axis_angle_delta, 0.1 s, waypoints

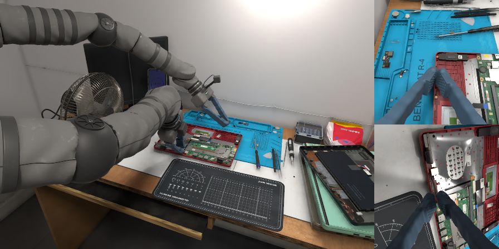R 567 286 48, 25 39 -89, 48 75 46, 3. L 772 404 59, 60 -38 -71, -61 -78 -10, 0. Camera 441 -439 568, 18 85 -50, 98 -20 1

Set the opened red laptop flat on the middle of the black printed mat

right position: 1.0 -0.4 0.0; rotation: -0.55 -0.78 -0.29 0.2; gripper: 2.2
left position: -0.6 1.2 -0.2; rotation: 0.61 -0.38 -0.69 24.5
